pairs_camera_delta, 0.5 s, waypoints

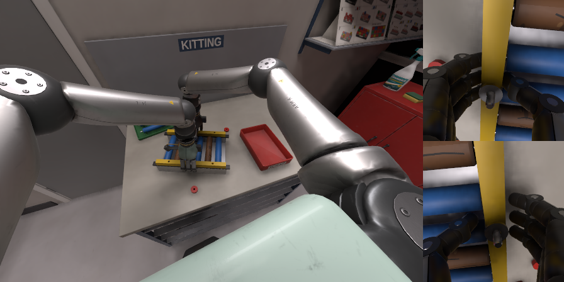R -83 -37 780, 0 60 80, 6 -80 60, 37, tips 0 -28 145, 23 26 146, 0 27 146, -23 26 147. L -95 109 654, 0 71 71, 6 -71 71, 14, tips 0 16 143, 23 -16 146, 0 -15 146, -23 -15 146. Base. Head -23 49. Camera 1477, 0 -66 -76

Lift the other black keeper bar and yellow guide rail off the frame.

R: position x=+0 y=+0 z=+0 grip=+1 thumb thumb_x=+0 thumb_y=-1 thumb_z=+0 index index_x=+0 index_y=+0 index_z=+0 middle middle_x=+0 middle_y=+0 middle_z=+0 ring ring_x=+0 ring_y=+0 ring_z=+0 | L: position x=+0 y=-30 z=-35 grip=-14 thumb thumb_x=+0 thumb_y=-29 thumb_z=-16 index index_x=+0 index_y=+18 index_z=-8 middle middle_x=+0 middle_y=+18 middle_z=-7 ring ring_x=+0 ring_y=+18 ring_z=-7 | base forward=+0 left=+0 turn_left=+0.0
